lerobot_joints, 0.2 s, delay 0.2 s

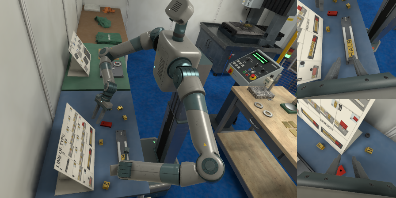R joints 57 25 -98 115 -152 72 69, 516 13 918, 40 25 -88, 52 -86 -1, 45. L joints 2 75 -30 108 -82 61 -80, 393 410 940, -3 -50 -87, -100 5 0, 46. Torso joints 903. Camera 512 930 1910, -27 -72 -64, -96 24 14
{"right_j1.pos": 57.4, "right_j2.pos": 24.5, "right_j3.pos": -97.6, "right_j4.pos": 115.0, "right_j5.pos": -152.3, "right_j6.pos": 72.4, "right_j7.pos": 68.5, "right_grip.pos": 36, "left_j1.pos": 2.4, "left_j2.pos": 74.9, "left_j3.pos": -29.5, "left_j4.pos": 107.8, "left_j5.pos": -82.5, "left_j6.pos": 61.3, "left_j7.pos": -79.9, "left_grip.pos": 36, "t1.pos": 903.2}

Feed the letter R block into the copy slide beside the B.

{"right_j1.pos": 58.0, "right_j2.pos": 27.0, "right_j3.pos": -93.0, "right_j4.pos": 105.4, "right_j5.pos": -150.9, "right_j6.pos": 71.7, "right_j7.pos": 74.3, "right_grip.pos": 36, "left_j1.pos": 2.4, "left_j2.pos": 74.8, "left_j3.pos": -29.5, "left_j4.pos": 107.6, "left_j5.pos": -82.5, "left_j6.pos": 61.3, "left_j7.pos": -80.0, "left_grip.pos": 36, "t1.pos": 903.9}
